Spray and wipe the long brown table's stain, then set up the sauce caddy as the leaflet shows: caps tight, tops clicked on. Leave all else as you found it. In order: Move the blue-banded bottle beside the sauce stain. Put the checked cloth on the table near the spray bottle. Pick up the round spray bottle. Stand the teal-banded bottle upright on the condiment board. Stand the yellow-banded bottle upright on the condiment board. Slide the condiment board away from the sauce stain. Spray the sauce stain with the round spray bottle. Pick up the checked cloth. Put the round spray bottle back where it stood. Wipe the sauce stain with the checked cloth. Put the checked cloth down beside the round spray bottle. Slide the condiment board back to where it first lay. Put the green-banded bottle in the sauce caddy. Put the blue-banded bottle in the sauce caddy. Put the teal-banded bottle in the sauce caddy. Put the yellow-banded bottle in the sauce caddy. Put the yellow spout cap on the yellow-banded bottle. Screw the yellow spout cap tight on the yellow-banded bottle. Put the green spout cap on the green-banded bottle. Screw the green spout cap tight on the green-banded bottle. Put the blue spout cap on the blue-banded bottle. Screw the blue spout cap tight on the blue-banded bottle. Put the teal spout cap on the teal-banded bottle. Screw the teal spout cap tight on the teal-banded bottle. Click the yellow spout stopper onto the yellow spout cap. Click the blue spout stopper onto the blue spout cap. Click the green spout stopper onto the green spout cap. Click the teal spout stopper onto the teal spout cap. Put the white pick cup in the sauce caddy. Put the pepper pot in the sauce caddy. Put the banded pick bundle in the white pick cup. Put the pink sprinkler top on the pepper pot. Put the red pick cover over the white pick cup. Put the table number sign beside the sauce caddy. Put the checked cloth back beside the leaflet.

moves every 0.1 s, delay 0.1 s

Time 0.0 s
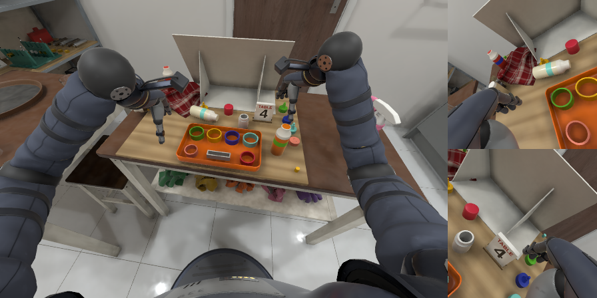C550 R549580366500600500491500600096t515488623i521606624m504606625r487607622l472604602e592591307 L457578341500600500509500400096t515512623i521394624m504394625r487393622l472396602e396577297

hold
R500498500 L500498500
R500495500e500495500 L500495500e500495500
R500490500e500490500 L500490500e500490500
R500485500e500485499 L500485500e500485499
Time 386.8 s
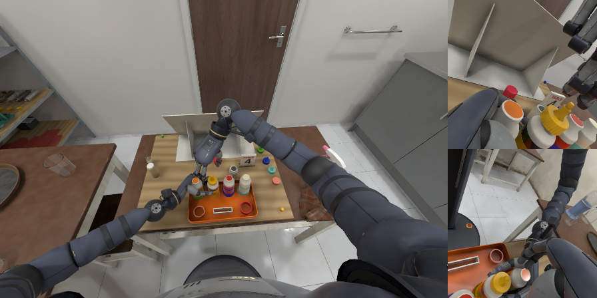C550 R488625332500600500432500427055t515512624i523582626m506582626r490540567l478539560e565597312 L484653333593535511512501401035t515487625i521436626m503437626r487442623l472440609e389612250

hold
hold
L500501501
L499501504
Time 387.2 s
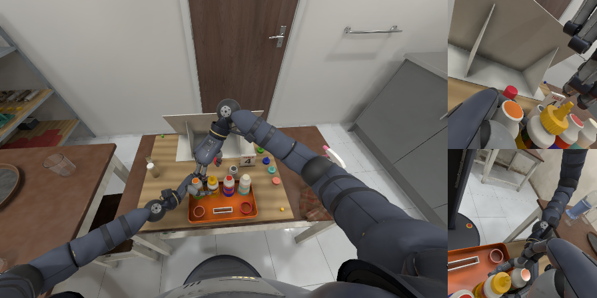C550 R488625332500600500432500427055t515512624i523582626m506582626r490540567l478539560e565597312 L484653333593535511512501401035t515487624i520436626m503437626r487443622l472439609e389612250

hold
Lt501474495i500517494m501510496r501502499l501501500
Lt501471494i500519493m501511495
hold
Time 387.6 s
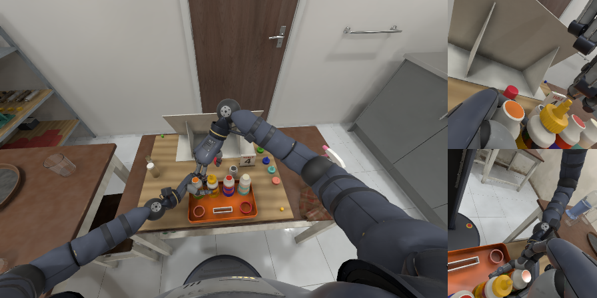C550 R488625332500600500432500427055t515512624i523582626m506582626r490540567l478539560e565597313 L484653334593536511511500401035t516488624i521437626m503438626r487445622l473439609e390613250

Lt500470494r500501500l500501500
R500502500 Li499518493m501510496
R499514500
R499527499
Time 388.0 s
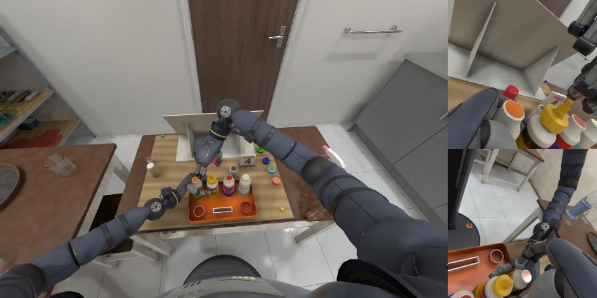C550 R487626332500600500432500427055t515512624i523582626m506582626r490540567l478539560e565597313 L484653334593536511511500401035t516488624i521437626m504439626r487445622l473440609e389612250

R499532499
R500530500
R500518501
R500506500
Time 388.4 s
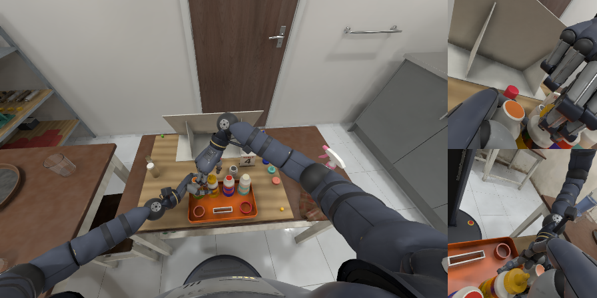C550 R487639332500600500432500427055t515512624i523582626m506582626r490540567l478539560e565601310 L484653334593536511511500401035t516488624i521437626m504439626r487445622l473440609e389612250

hold
Rt500504500i500497500m500495500
Rt500505500i500496500 Lt499470494m501511495
Ri500495500m500495500
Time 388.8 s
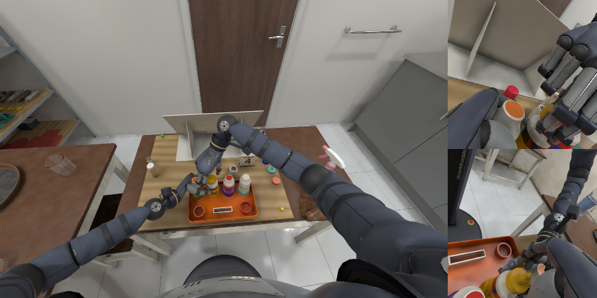C550 R487639332500600500432500427051t515513624i523580626m506579626r490540567l478539560e565602309 L484653334593536511511500401035t516488624i521437626m504439626r487445622l473440609e389612250

Rt500504500i500495500m500494500
Rt500504500i500494500m500494500
Rt500504500i500494500m500494500
Rt500504500i500494500m500494500
